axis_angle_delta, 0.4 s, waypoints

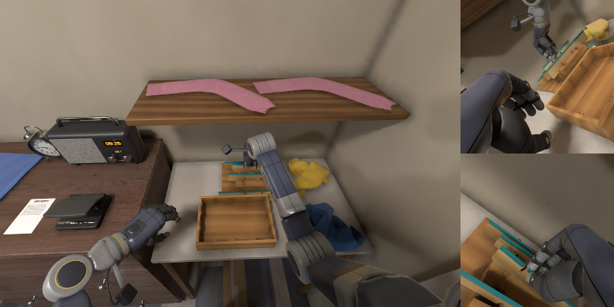R 636 -104 893, 0 0 -100, 100 -1 0, 0, tips 16 42 123, 21 55 126, 3 53 125, -13 51 121, -28 51 109. L 369 152 937, 37 -29 -88, -70 54 -47, 29, tips 15 -25 124, 21 -69 125, 4 -69 125, -12 -70 122, -28 -72 109. Base. Head -3 44. Camera 115 -4 1473, 71 -4 -70, -5 -100 0

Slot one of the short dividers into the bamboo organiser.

right position: -1.1 0.4 4.1; rotation: -0.01 -1.00 0.01 10.2; gripper: 0.0; thumb: 0.5 3.5 -2.1; index: -0.2 -2.4 -1.2; middle: 0.2 -1.1 -0.6; ring: 0.1 -0.5 -0.2; little: 0.0 0.0 0.0
left position: 0.0 0.0 0.0; rotation: -0.07 -1.00 0.01 0.1; gripper: 2.9; thumb: 0.0 0.0 0.0; index: 0.0 0.0 0.0; middle: 0.0 0.0 0.0; ring: 0.0 0.0 0.0; little: 0.0 0.0 0.0
base: 0.0 0.0 0.0
